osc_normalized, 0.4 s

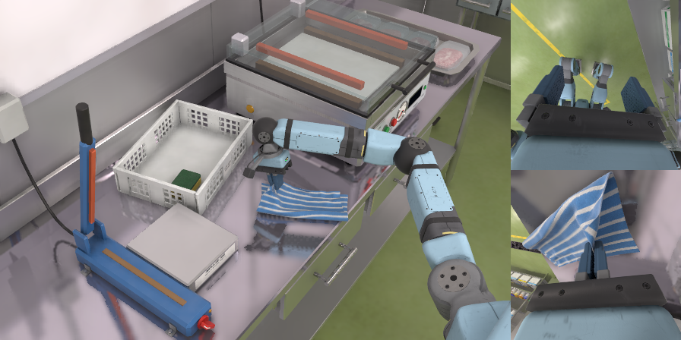R 355 -809 912, -17 21 -96, 78 -56 -26, 3. L 575 -14 1031, 0 0 -100, 0 -100 0, 94. Camera 609 420 2071, -11 -74 -66, -99 15 1

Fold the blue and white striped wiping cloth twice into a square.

[-0.006, -0.101, -0.087, 0.104, 0.108, -0.029, 0.97, 0.000, 0.000, 0.000, 0.000, 0.000, 0.000, -1.00]
